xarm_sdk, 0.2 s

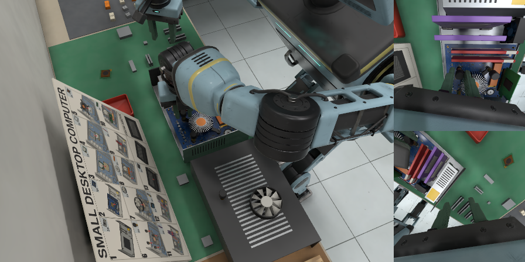R 401 -278 956, -1 0 -100, 70 -71 -1, 43. L 451 -86 855, 0 0 -100, -94 35 0, 23. Base. Camera 668 400 1641, -24 -45 -86, -87 50 -2
right.set_servo_cartesian([401.2, -278.1, 956.0, -179.7, 0.1, 44.7])
right.set_gripper_position(331)
left.set_servo_cartesian([451.0, -86.1, 854.9, -179.9, 0.2, -110.8])
left.set_gripper_position(175)
base.move(0.0, 0.0, 0.0)

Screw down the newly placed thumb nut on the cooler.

right.set_servo_cartesian([401.2, -278.1, 955.9, -179.7, 0.1, 44.7])
left.set_servo_cartesian([450.8, -85.9, 855.0, -179.9, 0.2, -109.8])
